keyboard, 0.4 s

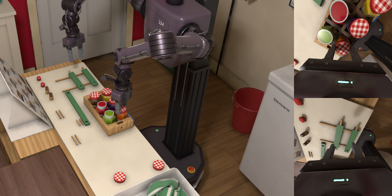R -290 1141 1665, 10 98 -15, 62 6 78, 55. L -38 1175 1328, 0 100 0, 46 0 89, 48. Base. Camera 1280, 4 64 77, 100 -7 0

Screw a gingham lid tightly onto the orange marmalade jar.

L> w1 e49 x10
